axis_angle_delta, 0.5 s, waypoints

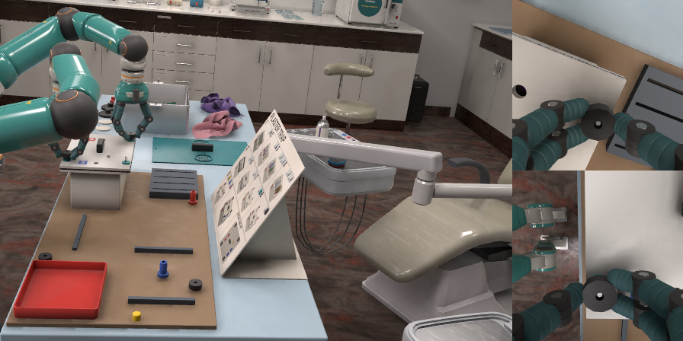R 330 50 152, 0 0 -100, 100 6 0, 17, tips 0 -17 145, 12 16 146, -12 17 146. L 473 219 152, -1 0 -100, 95 32 -1, 16, tips 0 19 145, 12 -15 146, -12 -13 146. Base. Camera 571 -1431 720, 14 92 -37, 99 -11 10

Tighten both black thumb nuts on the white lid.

right position: 0.2 0.2 0.1; rotation: 0.00 0.01 -1.00 64.4; gripper: 0.2; thumb: 0.0 2.9 -1.6; index: 0.0 -2.1 -0.9; middle: 0.0 -2.5 -1.1
left position: 0.0 -0.2 0.0; rotation: 0.00 0.00 -1.00 58.1; gripper: 0.1; thumb: 0.0 -2.8 -1.4; index: 0.0 2.2 -1.0; middle: 0.0 2.2 -1.1
